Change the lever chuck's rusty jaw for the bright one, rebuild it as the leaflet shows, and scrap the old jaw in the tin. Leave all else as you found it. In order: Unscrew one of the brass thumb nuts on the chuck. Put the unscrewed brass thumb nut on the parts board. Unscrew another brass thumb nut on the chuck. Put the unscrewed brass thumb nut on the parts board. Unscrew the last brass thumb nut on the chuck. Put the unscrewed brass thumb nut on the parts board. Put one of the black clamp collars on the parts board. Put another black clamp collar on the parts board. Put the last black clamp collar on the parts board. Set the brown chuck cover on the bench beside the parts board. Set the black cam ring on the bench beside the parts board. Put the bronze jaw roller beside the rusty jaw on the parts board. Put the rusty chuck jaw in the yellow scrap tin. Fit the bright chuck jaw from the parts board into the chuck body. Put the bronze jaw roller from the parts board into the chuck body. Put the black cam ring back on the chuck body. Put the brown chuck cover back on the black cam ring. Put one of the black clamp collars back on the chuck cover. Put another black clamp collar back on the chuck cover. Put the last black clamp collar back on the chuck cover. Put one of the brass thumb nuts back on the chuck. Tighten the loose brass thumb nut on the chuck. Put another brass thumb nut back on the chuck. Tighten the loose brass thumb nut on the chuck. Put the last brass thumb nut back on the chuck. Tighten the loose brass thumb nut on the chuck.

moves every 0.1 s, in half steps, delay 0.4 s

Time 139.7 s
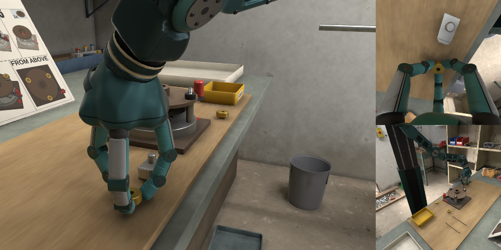C520 R484552332500600500585500447022t500481652i516509652m482510652e548470359

Rt500503499i497498499m503497499
R501498498500502500500t500499500i501500500m499500500
Rt500499500i501501500
Rt500498500i501501500m499501500
Rt500498500i502501500m498501500
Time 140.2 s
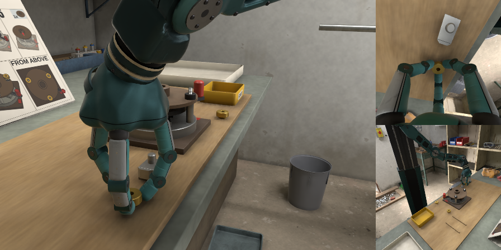C520 R483552332500600500585500447023t500481652i516509652m482510653e549470359

Rt500495500i505503500m495503500
Rt500495500i505503500
Rm498501500
Rt500498500
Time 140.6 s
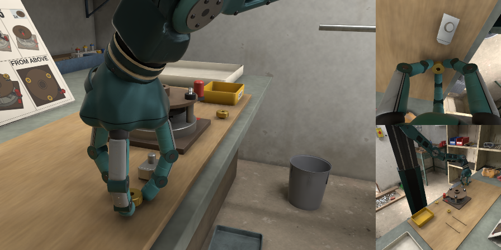C520 R484552332500600500585500447027t500478653i518510653m480512653e549470359

hold
hold
R500498500
R500490500
R499482502
